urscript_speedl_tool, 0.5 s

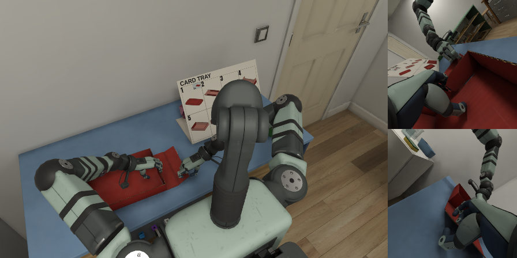R -31 899 614, -31 94 -14, -85 -34 -40, 20, tips 14 17 91, 14 61 92, 5 36 62, -8 34 56. L -165 890 624, 23 97 12, -88 26 -41, 40, tips 13 -13 104, 17 -65 105, 3 -67 105, -11 -69 102. Base. Camera 911, 0 71 71, 100 0 0

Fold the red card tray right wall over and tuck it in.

speedl(in_tool([-0.001, 0.061, -0.026, 0.00, 0.00, 0.00]), a=5) # right
rq_move(193) # right
set_thumb([0.000, 0.000, 0.000]) # right
set_index([0.000, 0.000, 0.000]) # right
set_middle([0.000, 0.000, 0.000]) # right
set_ring([0.000, 0.000, 0.000]) # right
speedl(in_tool([0.000, 0.000, 0.002, 0.01, 0.01, 0.00]), a=5) # left
rq_move(136) # left
set_thumb([-0.003, 0.023, 0.004]) # left
set_index([0.000, -0.013, 0.002]) # left
set_middle([0.000, -0.005, 0.001]) # left
set_ring([0.000, 0.003, 0.000]) # left
set_base([0.000, 0.000, 0.000])
